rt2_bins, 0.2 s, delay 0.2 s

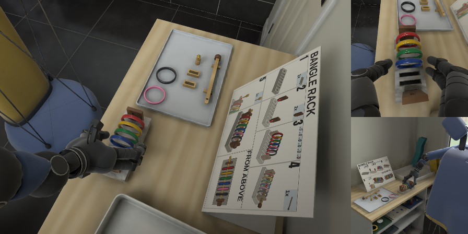R 697 -258 58, 10 63 -77, 99 -9 5, 86, tips 0 -55 177, 15 53 178, -15 54 178. Base. Camera 900 -469 678, -13 48 -86, 93 36 6

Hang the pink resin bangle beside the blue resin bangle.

0 128 129 136 128 128 128 111 128 128 128 128 128 128 128 128 128 128 128 128
